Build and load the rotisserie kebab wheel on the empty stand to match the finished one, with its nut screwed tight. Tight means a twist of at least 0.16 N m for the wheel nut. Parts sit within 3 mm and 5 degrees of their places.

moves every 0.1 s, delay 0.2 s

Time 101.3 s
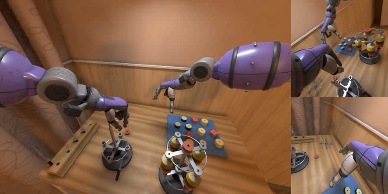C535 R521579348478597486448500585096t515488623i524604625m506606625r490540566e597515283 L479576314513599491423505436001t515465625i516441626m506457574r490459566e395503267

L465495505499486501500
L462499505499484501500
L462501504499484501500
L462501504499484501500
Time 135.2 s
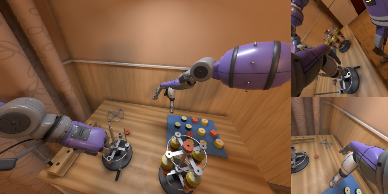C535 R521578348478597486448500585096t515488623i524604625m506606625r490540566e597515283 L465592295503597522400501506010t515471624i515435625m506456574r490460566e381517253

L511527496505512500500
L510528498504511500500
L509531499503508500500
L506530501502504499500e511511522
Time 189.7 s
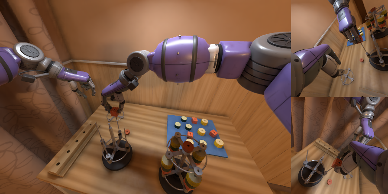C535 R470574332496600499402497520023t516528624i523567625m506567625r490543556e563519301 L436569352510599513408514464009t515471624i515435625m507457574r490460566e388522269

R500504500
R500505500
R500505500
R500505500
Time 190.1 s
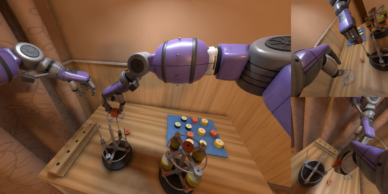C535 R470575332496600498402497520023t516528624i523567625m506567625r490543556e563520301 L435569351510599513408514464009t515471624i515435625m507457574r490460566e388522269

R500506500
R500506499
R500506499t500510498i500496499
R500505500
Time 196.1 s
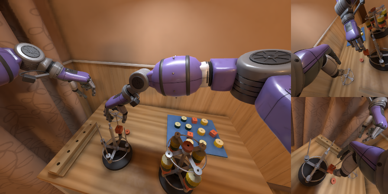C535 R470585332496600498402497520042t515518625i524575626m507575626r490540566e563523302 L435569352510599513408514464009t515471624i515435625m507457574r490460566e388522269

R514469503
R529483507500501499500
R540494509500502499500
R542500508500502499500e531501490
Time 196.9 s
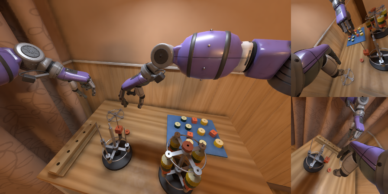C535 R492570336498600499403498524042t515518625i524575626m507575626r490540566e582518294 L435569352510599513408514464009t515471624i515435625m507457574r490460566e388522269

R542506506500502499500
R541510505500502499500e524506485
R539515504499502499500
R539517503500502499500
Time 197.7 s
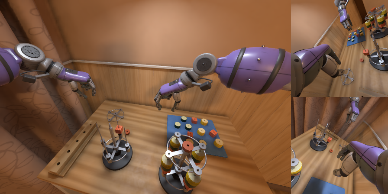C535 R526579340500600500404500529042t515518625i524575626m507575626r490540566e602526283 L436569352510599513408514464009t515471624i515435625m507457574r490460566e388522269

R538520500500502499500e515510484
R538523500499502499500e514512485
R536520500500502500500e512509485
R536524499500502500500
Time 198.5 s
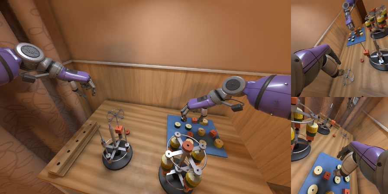C535 R559601339500600500406500535042t515518625i524575626m507575626r490540566e614538269 L436569352510599513408514464009t515471624i515435625m507457574r490460566e388522269

R501526500
R500521501e496505505
R499515501
R500509501
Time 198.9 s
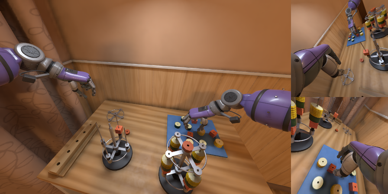C535 R562614339499600499407500536042t515518625i524575626m507575626r490540566e613543270 L436569352510599513408514464009t515471624i515435625m507457574r490460566e388522269

R500506500
hold
hold
R499509499
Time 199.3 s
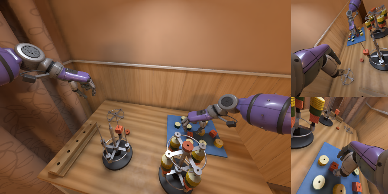C535 R562618340499600500407500536042t515518625i524575626m507575626r490540566e612544271 L436569352510599513408514464009t515471624i515435625m507457574r490460566e388522269

R499517499500501499500
R501519499
R502516500500501500500
R501510500
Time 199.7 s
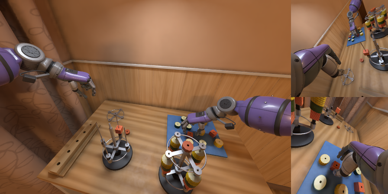C535 R562622340500600499407500537042t515518625i524575626m507575626r490540566e611546272 L436569352510599513408514464009t515471624i515435625m507457574r490460566e388522270

hold
hold
Rt500504500i500496500m500496500
R500500500t500509500i500491500m500491500
Rt500503499i500498499m500498499
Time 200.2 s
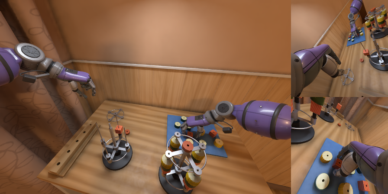C535 R562626340500600500407500537041t515518625i524575626m507575626r490540566e611547272 L435569352510599513408514464009t515471624i515435625m507457574r490460566e388522269

Rt500507499i499496499m500496499r500500498
Rt499504500i500495500m500495500r500500499
Rt499503500i500497500m500496500r500500501
Rt500498500i500499500m500501500r500500501
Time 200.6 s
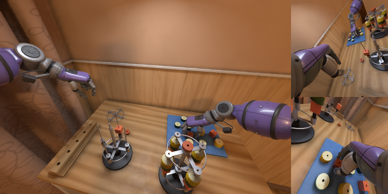C535 R562626340500600500407500537028t515526624i524569625m507569625r490540565e611547272 L435569352510599513408514464009t515471624i515435625m507457574r490460566e388522269

Rt501504499m500499499
Rt501509498i499497499m499496498r500500497
Rt501510498i499496499m499495498
Rm500495499r500500497
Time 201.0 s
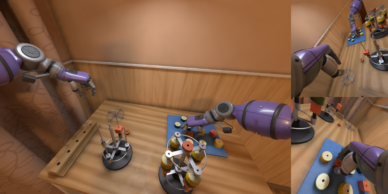C535 R562626340500600500407500537025t515526624i524567625m507567625r490540566e611547272 L436569352510599513408514464009t515471624i515435625m507457574r490460566e388522270

Rt500508498i500496499r500500497
Rr500500497
Ri500495499r500500497
hold
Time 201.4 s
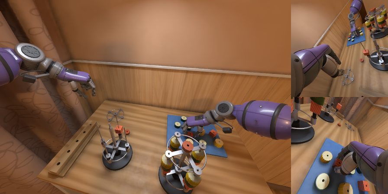C535 R562626340500600500407500537023t515528624i523567625m507566625r490540562e611548272 L436569352510599513408514464009t515471624i515435625m507457574r490460566e388522270

Ri499496499m499495498r500501497
R500496500
R499490500
R499484500r500501498
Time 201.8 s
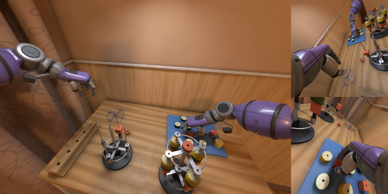C535 R562626340500600500407500537023t515527624i524566625m507566625r490541559e611547272 L436569352510599513408514464009t515471624i515435625m507457574r490460566e388522270

R500479499
R500473500
R498469500e504485497
R492466501500499500500e502483499
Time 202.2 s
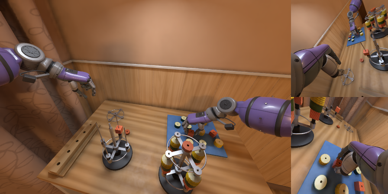C535 R562619339500600500407500537023t515527624i523566625m506566625r490542556e612545270 L436569352510599513408514464009t515471624i515435625m507457574r490460566e388522269

R484464500e499485502
R475467500500498500500e496486506
R468471500e493487510
R465474499499498500500e491488513
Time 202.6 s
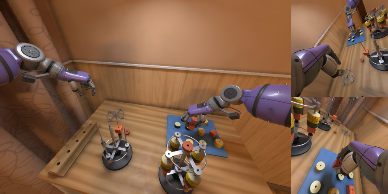C535 R557602340500600500407500536023t515527624i523566625m506566625r490542556e613536271 L435569352510599513408514464009t515471624i515435625m507457574r490460566e388522269

R465473499500497500500e489487514
R466475499t499509498r500501500e487487514
R465473501500498501500e486487514
R466474501500498501500e484487515
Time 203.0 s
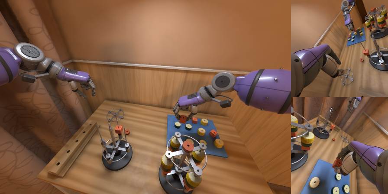C535 R542591339500600500406500533023t515527624i523566625m506566625r490542556e608531276 L435569352510599513408514464009t515471624i515435625m507457574r490460566e388522269

R467475500500498500500e484487515
R466474499500497500500e483486514
R465477497e481487515
R463477495500498501500e480485513
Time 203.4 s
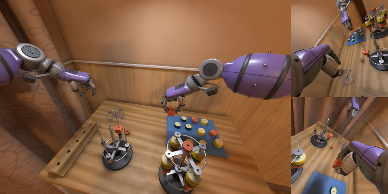C535 R527580339500600500405500530023t514527624i523566625m506566625r490543556e601525283 L436570352510599513408514464009t515471624i515435625m507457574r490460566e388522270

R462481491500497500500
R462485486
R463492481500498501500
R465495477500498501500
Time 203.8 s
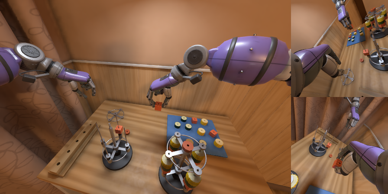C535 R510570336500600500404501526023t514527624i523566625m506566625r490543556e592519289 L435569352510599513408514464009t515471624i515435625m507457574r490460566e388522269

R465496474500498500500e482486507
R465498474500498500500e480484506
R465499475500498501500
R465498475500498501500
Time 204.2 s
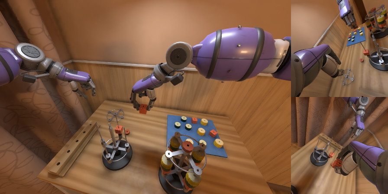C535 R495568326500600499403500524023t514527624i523566625m506566625r490543556e584513292 L436569352510599513408514464009t515471624i515435625m507457574r490460566e388522269

R466499475500498500500
R466499476500498500500
R468502477500498500500e472488505
R473505482e475489503
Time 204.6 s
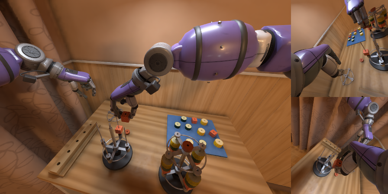C535 R479568315500600500402500521023t514527624i523566625m506566625r490543556e573509295 L436570352510599513408514464009t515471624i515435625m507457574r490460566e388522270

R478507485500499501500
R482508487
R486509489
R489505492
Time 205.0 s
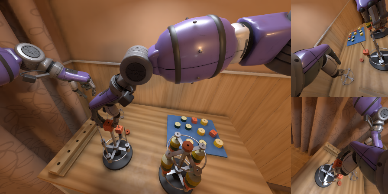C535 R468570308500600500402500519023t514527624i523566625m506566625r490543556e564506297 L436569352510599513408514464009t515471624i515435625m507457574r490460566e389522270

R492503494
R496501497
hold
hold
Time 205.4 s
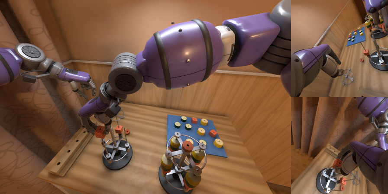C535 R464573304500600500402500519023t514527624i523566625m506566625r490543556e560506297 L436570352510599513408514464009t515471624i515435625m507457574r490460566e388522270

R500500500
hold
R500501500
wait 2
R500501500500500501500
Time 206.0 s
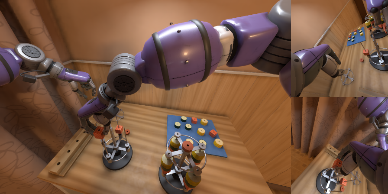C535 R463573304499600500402500519023t514527624i523566625m506566625r490543556e560506297 L436570352510599513408514464009t515471624i515435625m507457574r490460566e388522270

R501501500499500502500
R501501500499501502500
hold
R500501500500501501500
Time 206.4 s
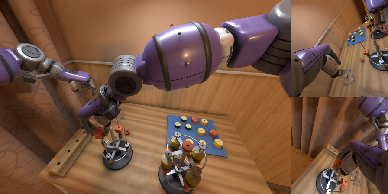C535 R464573304498600499402498519023t514527624i523566625m506566625r490543556e561506297 L436570352510599513408514464009t515471624i515435625m507457574r490460566e388522270

R500502500499501502500
R501502500
R501501500500500501500
R500500500500500501500
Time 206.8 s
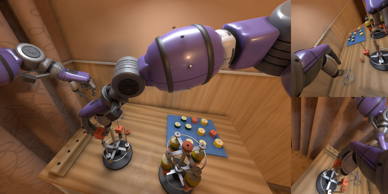C535 R464574304495600498402496521023t514527624i523566625m506566625r490543556e562507297 L435570352510599513408514464009t515471624i515435625m507457574r490460566e388522270

R500500500
hold
hold
hold
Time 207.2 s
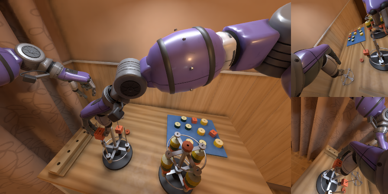C535 R464574304494600498402495521023t514527624i523566625m506566625r490543556e562507297 L435570352510599513408514464009t515471624i515435625m507457574r490460566e388522270

R498500500t501509498
R497500500500500501500
R498501500
R500503499
R500504499
R500504500e498498500
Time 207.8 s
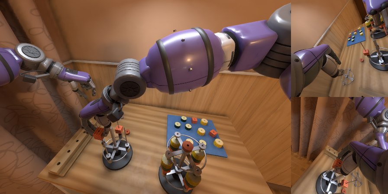C535 R463574304494600498402494521023t514527624i523566625m506566625r490543556e562508298 L436570352510599513408514464009t515471624i515435625m507457574r490460566e388522270

R500504500
R500500500
hold
hold
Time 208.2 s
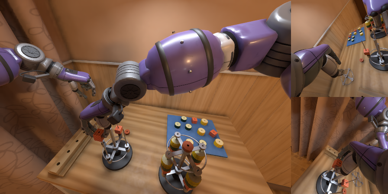C535 R463575304493600498402494520023t515528624i523566625m506566625r490543556e561507297 L435569352510599513408514464009t515471624i515435625m507457574r490460566e388522269

hold
hold
hold
hold
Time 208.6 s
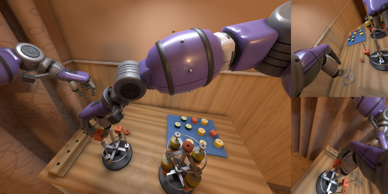C535 R463575304493600498402494521023t515528624i523566625m506566625r490543556e561507297 L435569352510599513408514464009t515471624i515435625m507457574r490460566e388522269

R501498500
R501497500
R501497499
R501498498
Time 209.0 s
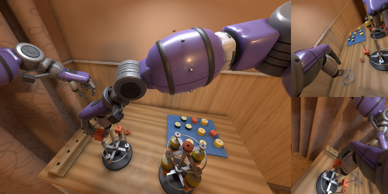C535 R463574304494600498402494521023t515527624i523566625m506566625r490543556e562507297 L436569352510599513408514464009t515471624i515435625m507457574r490460566e388522269

hold
hold
hold
hold
